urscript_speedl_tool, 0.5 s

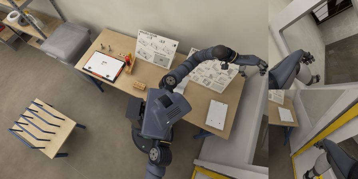R 305 986 -225, 0 100 -1, 96 0 27, 96, tips 15 -12 123, 21 104 125, 4 107 125, -12 107 122, -28 104 102. L 557 700 362, 54 74 -41, -77 63 11, 50, tips 15 -14 124, 21 -79 125, 4 -79 126, -13 -79 122, -28 -81 109. Base. Camera 1282, -10 91 40, 99 11 0

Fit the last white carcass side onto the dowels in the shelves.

speedl(in_tool([0.092, 0.091, 0.014, -0.05, 0.08, -0.09]), a=5) # right
rq_move(70) # right
set_thumb([-0.002, 0.041, 0.002]) # right
set_index([0.000, -0.028, 0.002]) # right
set_middle([0.000, -0.033, 0.000]) # right
set_ring([0.000, -0.030, -0.001]) # right
set_little([0.002, -0.018, 0.010]) # right
speedl(in_tool([-0.059, -0.028, 0.097, 0.16, -0.18, -0.13]), a=5) # left
rq_move(106) # left
set_thumb([0.000, 0.005, 0.000]) # left
set_index([0.000, -0.007, 0.000]) # left
set_middle([0.000, -0.008, 0.000]) # left
set_ring([0.000, -0.009, 0.000]) # left
set_little([0.000, -0.008, 0.000]) # left
set_base([0.000, 0.000, 0.000])
